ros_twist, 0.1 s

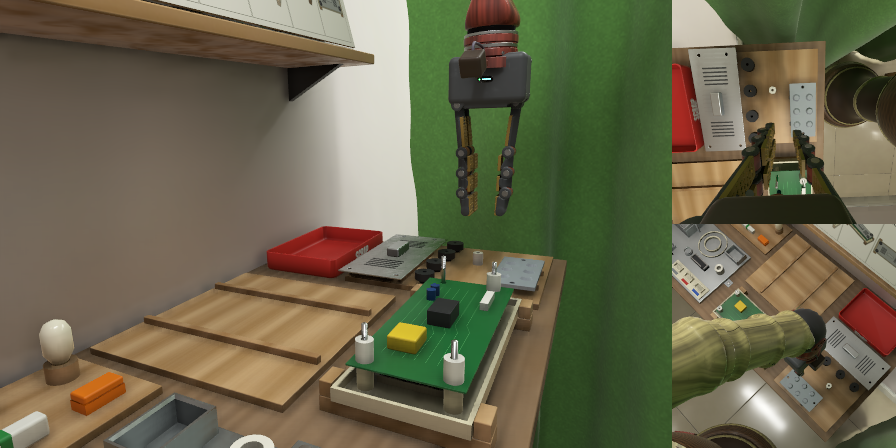R 405 -329 942, -1 0 -100, -79 62 0, 27. Camera 705 248 1056, -16 -96 -22, -98 18 -3

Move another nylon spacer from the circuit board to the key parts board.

twist: {linear: {x: 0.085, y: 0.210, z: -0.005}, angular: {x: 0.00, y: 0.00, z: 0.00}}
gripper: {position: 0.027}
